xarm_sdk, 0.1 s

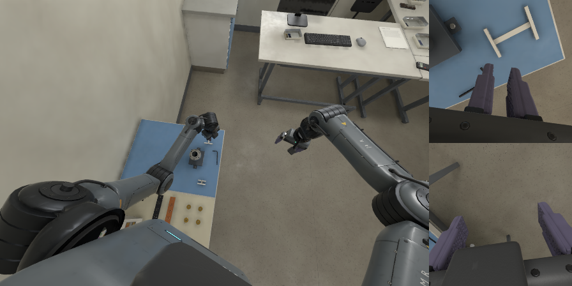R 587 -195 233, 0 0 -100, 0 -100 0, 94. L 482 197 114, 0 0 -100, 95 -31 0, 20. Base. Camera 207 25 933, 29 16 -94, 47 -88 0
right.set_servo_cartesian([586.7, -194.6, 232.5, -179.9, 0.1, 0.0])
right.set_gripper_position(850)
left.set_servo_cartesian([481.8, 196.7, 113.7, -180.0, -0.1, 72.0])
left.set_gripper_position(185)
base.move(0.0, 0.0, 0.0)

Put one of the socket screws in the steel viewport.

right.set_servo_cartesian([586.7, -194.8, 232.5, -180.0, 0.1, 0.0])
left.set_servo_cartesian([462.1, 242.3, 103.0, -180.0, -0.1, 74.0])
base.move(-0.2, 0.0, 0.0)
